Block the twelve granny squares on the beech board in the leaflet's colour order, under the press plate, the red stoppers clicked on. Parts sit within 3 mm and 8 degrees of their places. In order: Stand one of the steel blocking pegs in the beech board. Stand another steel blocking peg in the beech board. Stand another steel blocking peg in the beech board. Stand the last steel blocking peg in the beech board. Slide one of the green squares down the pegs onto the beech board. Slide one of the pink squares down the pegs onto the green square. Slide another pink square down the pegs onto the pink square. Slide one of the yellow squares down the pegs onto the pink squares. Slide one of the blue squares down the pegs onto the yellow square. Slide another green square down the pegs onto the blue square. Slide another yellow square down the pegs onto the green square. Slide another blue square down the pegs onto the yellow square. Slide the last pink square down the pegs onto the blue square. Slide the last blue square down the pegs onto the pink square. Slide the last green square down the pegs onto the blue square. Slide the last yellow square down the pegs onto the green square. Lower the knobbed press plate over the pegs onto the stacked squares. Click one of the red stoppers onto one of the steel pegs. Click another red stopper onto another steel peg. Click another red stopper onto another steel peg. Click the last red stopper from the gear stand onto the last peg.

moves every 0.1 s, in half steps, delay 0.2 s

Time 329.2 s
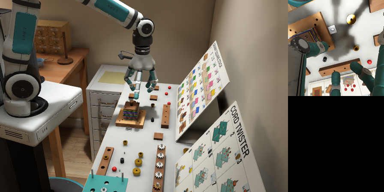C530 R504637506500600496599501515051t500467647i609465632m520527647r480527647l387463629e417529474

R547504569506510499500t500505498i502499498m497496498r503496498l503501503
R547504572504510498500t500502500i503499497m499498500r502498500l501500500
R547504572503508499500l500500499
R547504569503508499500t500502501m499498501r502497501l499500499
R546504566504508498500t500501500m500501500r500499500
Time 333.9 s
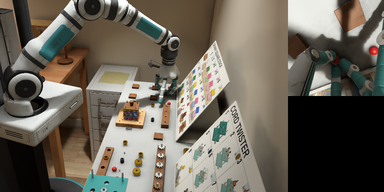C530 R533663542500600500600500501010t500487646i607465634m508510646r492511646l390464631e453553498

Rt500505498i496501503m496495497r503495497l506502505
Ri495501503l506502504
Ri498501502l506502504
Rt500506497l506502504
Ri497501502l507502504
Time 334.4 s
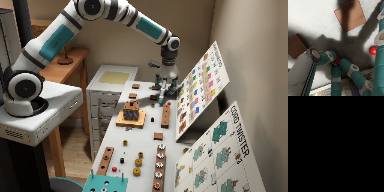C530 R533663542500600500600500501010t500487646i599467640m508510647r492511646l400467639e453553498

Ri497501502l507502504
R497496498i498501501l507502504
R497494498
R498492499i499500501l504501502
Ri497501502
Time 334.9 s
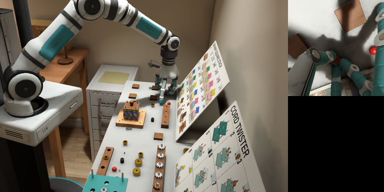C530 R533662542500600500600500501010t500487646i597469642m508510647r492511646l409470644e453553498

hold
R497498498i501500499
Ri501500499
hold
R498492499i498501501
R498484499
